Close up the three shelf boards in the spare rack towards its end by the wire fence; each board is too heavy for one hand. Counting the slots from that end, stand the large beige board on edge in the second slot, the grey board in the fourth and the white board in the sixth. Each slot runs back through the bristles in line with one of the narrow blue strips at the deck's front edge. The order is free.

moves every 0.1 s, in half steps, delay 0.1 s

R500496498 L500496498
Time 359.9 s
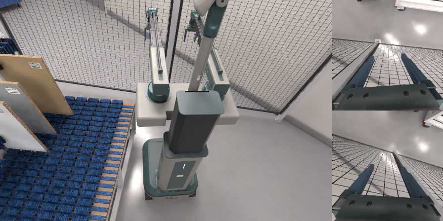C552 R573777657500600500401500489080e577714632 L491777649501600500400501491080e492714624

R500498498 L500498498
R500504498e500508502 L500504498e500508502
R500508498e500512502 L500508498e500512502
hold
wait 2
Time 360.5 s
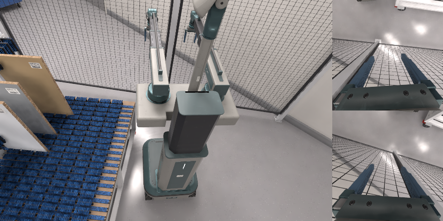C552 R574778657500600500401500489080e577715632 L491778649501600500400501491080e492715624

hold
hold
R461496501504492501470 L457496492504492501480
R423496503508484502500 L411496484510484502500
R402494500509480504500 L386496478512480503500
R404494498509480504500 L393494475512480503500
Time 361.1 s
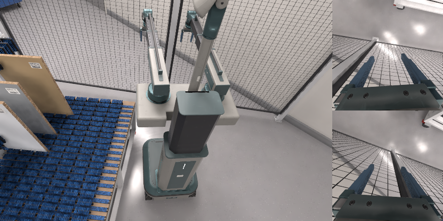C552 R561778658499600504402499480080e567715630 L476778646500600505402501482076e480715619

R406494497509480504500 L395494474509480504500
R404494496507482504500 L394494469509480504500
R405494492507482504500 L395492465511480507500
R404494490509480506500 L398492462511480507500
R403492484509480506500 L399492458509482506500
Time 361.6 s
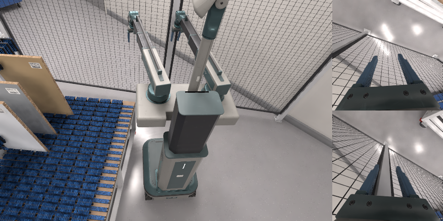C552 R536778656494599511407498463050e547715626 L448778639494599514407499464060e460715606

R406492482509480506500 L399492456509482506500
R404492480507480506500 L400492452509480506500
R405492478507482506500 L403490451511480507500
R403492474507482506500 L405490447511480507500
R406492472509480506500 L406490443509480506500
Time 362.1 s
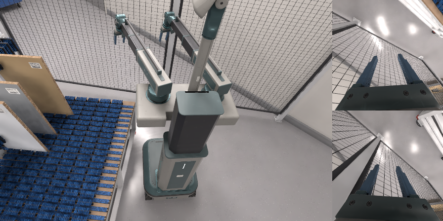C552 R510777651487598516415497448050e529715619 L422777627487597520414499448060e442715592

R405492468509480506500 L407490440508480508500
R405490466507480506500 L410488436508480508500
R406490462506480508500 L413488433508480508500
R406490462506480508500 L413488431508480508500
R408490456506482508500 L416488429508480508500
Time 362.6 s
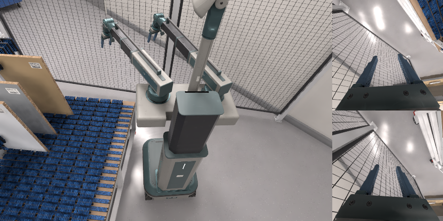C552 R485776643479596519426497433050e512715609 L398775611477594524425499434060e427715575

R408490454506482508500 L419486426506480508500
R411490451506480508500 L423486423506480510500
R411490451506480508500 L426486421506480510500
R412488447506480508500 L429486418506480510500
R413488443506480508500 L431484416506480510500
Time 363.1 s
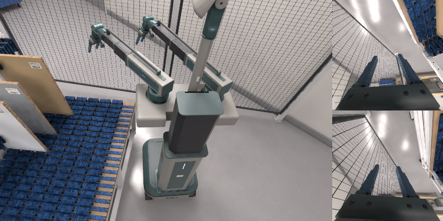C552 R460774630469593520439497421050e496715598 L377773591466591525438498421060e416715557

R415488439506480508500 L434484413506480510500
R416488437504482507500 L436484411506480510500
R417488434504482507500 L439482408506480510500
R418486430504480509500 L442482406506480510500
R420486428506480510500 L444482403506480510500
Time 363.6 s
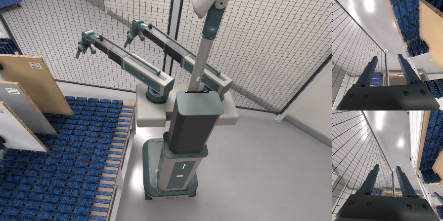C552 R438772614460590518454497411050e481715585 L360770568454586523454499411060e409715538

R423486427504480509500 L449482402506480512500
R423486423504480509500 L453482401504480511500
R426486421504480509500 L455482401504480511500
R428486420504480509500 L458482398504480511500
R429486416504480509500 L462482397504480511500
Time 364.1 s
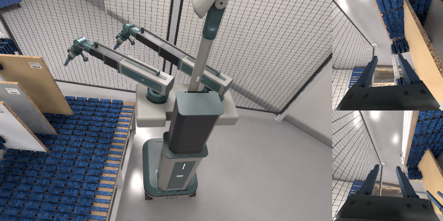C552 R418770594451586513471498404050e469715570 L347766542443581517470499404060e404715520

R432486412504482509500 L467480396504480511500
R434486411504480509500 L471480395504480511500
R437486409504480509500 L474480391502480511500
R444486415502482509500 L478480398502482511500
R466488445501488506500 L488486436500488508500
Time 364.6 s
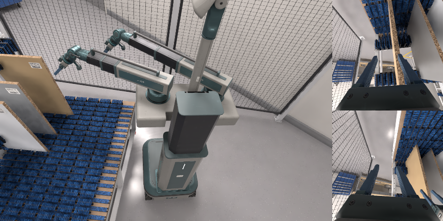C552 R400767571443582507488500401050e458715554 L339762516434574509487500401060e404715501

R488492479 L497492477
hold
hold
hold
L502496499
R504496499
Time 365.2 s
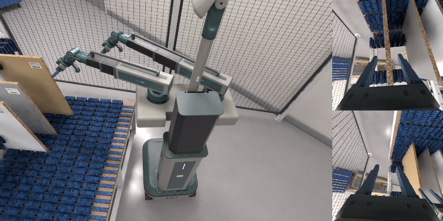C552 R399766568442581506490500401050e457715553 L338762513433574507490500401060e404715500

L504496499
R504496499
hold
L502496499
hold
L492496498500500500490
L466500498500500498500
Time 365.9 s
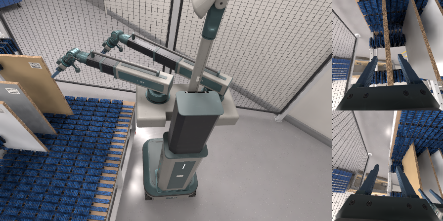C552 R399766568442581506490500401050e457715553 L338762513433574507489500401060e403715500

L434504499501500494485
L411508502500500492500
L417508505499500494500
L454502504499500496500
hold
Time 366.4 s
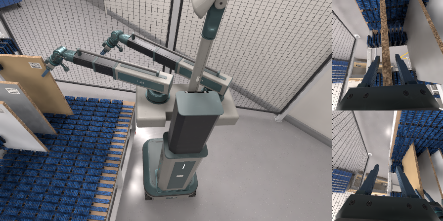C552 R399767568442581506490500401050e457715553 L320764514437577507489500401045e383715502

L505494497
L502494499500500500460
L500496500500500500460
L502496499500500500460
hold
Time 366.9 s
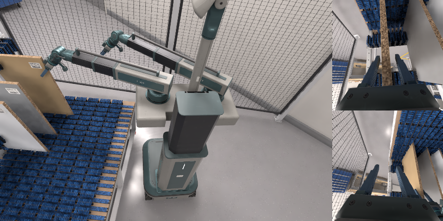C552 R399766568442581506490500401050e457715553 L320764514437577507489500401029e383715502

L502494499500500500470
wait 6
L505494497500498502500
L509492498
L513492497499498504500
L517490496
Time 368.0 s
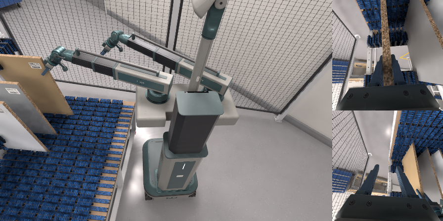C552 R399766568442581506490500401050e457715553 L320764514437577508489501401019e384715501

L524490495
L530488495499498504500
L534488494
L532488495499498504500
L524490495
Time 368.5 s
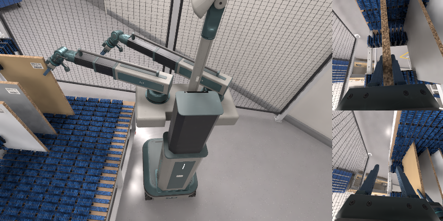C552 R399767569442581506490500401050e458715553 L324764513436576507489501401019e389715501

hold
hold
L517490496
L524488495499498504500
L534488494499498504500
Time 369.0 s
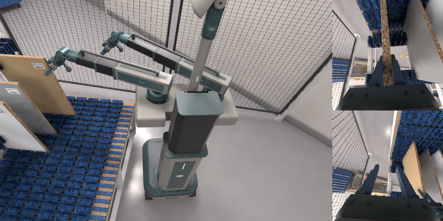C552 R399767569442581506490500401050e458715553 L326763513435576508489501401019e391715500

L541486493499500504500
L547486492499500506500
L555484494499498506500
L563484492501498506500
L570484492500498508500
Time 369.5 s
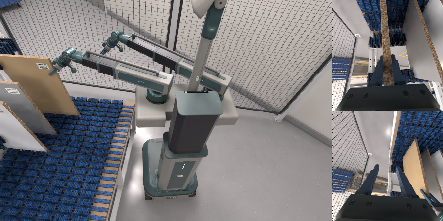C552 R399767569442581506490500401050e458715553 L335762512433574508489500401019e403715499

L574482490500500508500
L576482491500500508500
L578482491500500508500
L578482491500498508500
L572484492501498506500
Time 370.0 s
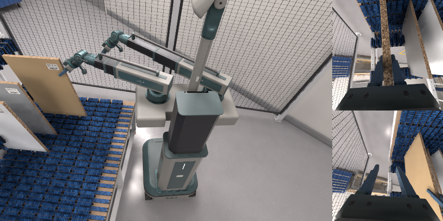C552 R399767569442581506490500401050e458715553 L352760510429570508489500401019e422715496

L561486492499500506500
L549486493499500506500
L538488494
L523490497
L513492497
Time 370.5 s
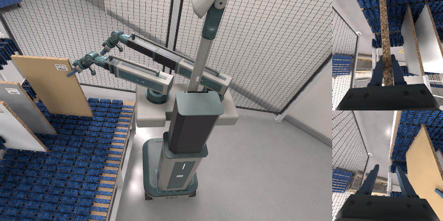C552 R399767569442581506490500401050e458715553 L363758509427568508489500401019e432715494

hold
hold
L502494499500500500500
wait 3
L504494499500500500525
hold
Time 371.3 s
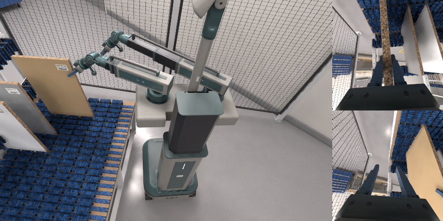C552 R399767569442581506490500401050e457715553 L363758509427568508489500401019e432715494

hold
hold
L502498499
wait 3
R502494499 L502494499
R502484499e500488500 L502484499e498488500
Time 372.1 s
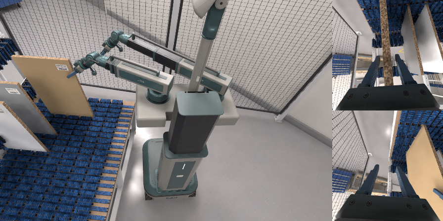C552 R399766568442581506490500401050e457715553 L363758509427568508489500401044e432715494

R502468499e500472500 L502468499e498472500
R502452499e502460499 L502452499e500460500
R502440500e506454499 L502440499e504454501
R502436500e509452498 L502436500e506452499
R502440499e504454499 L502440500e502454500
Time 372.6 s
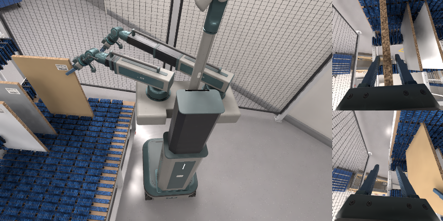C552 R399757569441580506490500401050e458705553 L363749509426567508489500401044e433705494

R502442499e502454499 L502442499e500454500
R502444499e500454498 L502444499e500454500
R502444499e500454498 L502446499e500454500
R502450499e496454499 L502452499e496454501
R502464499e494462501 L502466499e494462501
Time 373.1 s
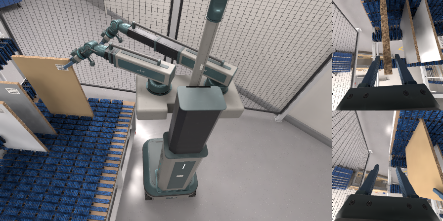C552 R399744568441580506490500401050e458693553 L363736509426567508489500401044e432693494

L502482499
hold
hold
hold
L498514500498500489500
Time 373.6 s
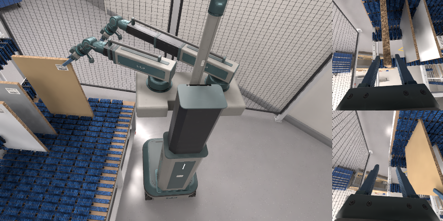C552 R399741568442581506490500401050e457690553 L363733509427568508489500401044e432690494

L492530500499500479500
L487538501498500473500
L485536501499500471500
L465532502496500472500
L437530504496500472500
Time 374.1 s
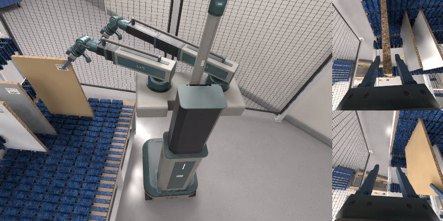C552 R399741568442581506490500401050e457690553 L360742509442581507489501401044e417690497

L421528506498500473500
L416522507498500475500
L410512508497500485500
L401502510499500494500
L395498511
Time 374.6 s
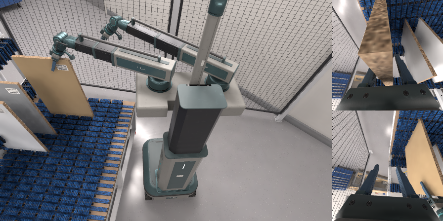C552 R399741568442581506490500401050e457690553 L338748512459591505489500401044e384690501

L393496508
L393496508500500500500
L393496508
L395496511500500500500
L403496510
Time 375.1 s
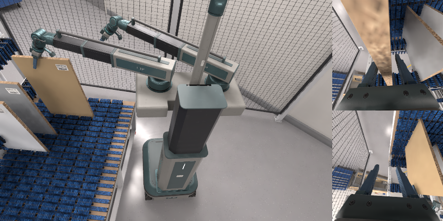C552 R399741568442581506490500401050e458690553 L309748515460592505489501401044e355690505

L437494506500500500500
L478494499
hold
L504492499500500502460
L502494500500500500460
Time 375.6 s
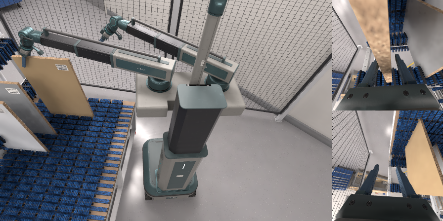C552 R399741568442581506490500401050e458690553 L298748516461592505489501401044e347690506

L502494500500500500460
L502494499500500500460
hold
L503494497
hold
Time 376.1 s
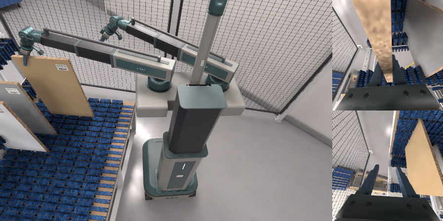C552 R399742568442581506490500401050e458690553 L298748516460592505489501401019e347690506

hold
hold
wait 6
L507494516496500501500
L508494535492500500500
L510496547488500499500
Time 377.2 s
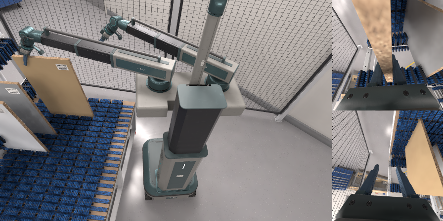C552 R399741568442581506490500401050e458690553 L298748519460592503489498401019e347690510

R499496494 L510498547488500497500
R478494462496500501500 L510500545489500493500
R456494426493502503500 L510500543488500491500
R445494407491502502500 L511502542489498487500
R447494401489500502500 L511502540489498487500
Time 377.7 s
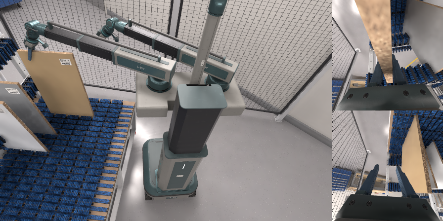C552 R391741556441581503489496401050e451690544 L300749532464593494488489401019e346690526

R449494402489500502500 L509500525492498490500
R451494400490500500500
R456494397490502500500
R457494404492502500500
R450494441494500501500
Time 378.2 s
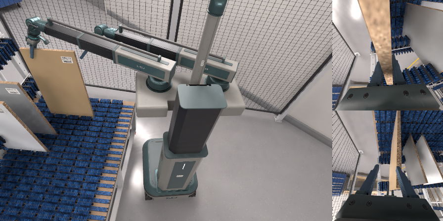C552 R378741531441580497488487402050e439690526 L301750535467594491488486402019e345690531

R441494480
R437494504
R441496505
R464496504
R487494501
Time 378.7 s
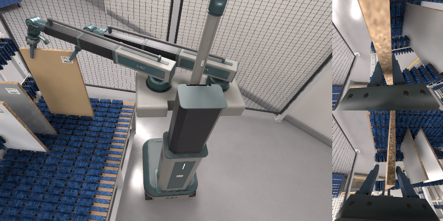C552 R364741529441580495488485402050e425690526 L301750535468594491488486402019e344690531

hold
R502494499500500500460
R502496499500500500460
R502496499500500500460
hold
R502496499502500500460
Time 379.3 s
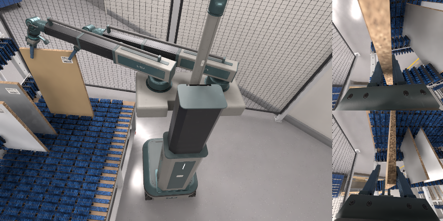C552 R363741529441580495488485402028e425690525 L301750536468594490488486402019e344690532

R503494503502500500472
hold
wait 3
R504494501
R503494495
hold
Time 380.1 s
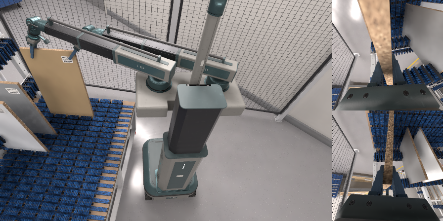C552 R363741528441580494489485402019e425690525 L301750536468594490488485402019e344690532

hold
hold
hold
R504490499e499494498 L503488497e495494497
R504482499e499486498 L503482497e495486497
R504478499e497484497 L503476497e492484498
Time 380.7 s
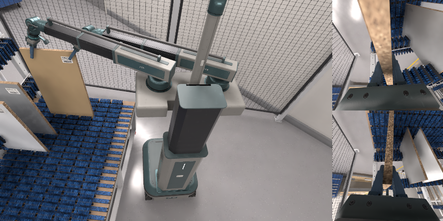C552 R363741527441581495489486402018e425689524 L300750535468594490488486402019e344689531

hold
hold
hold
hold
R506490501
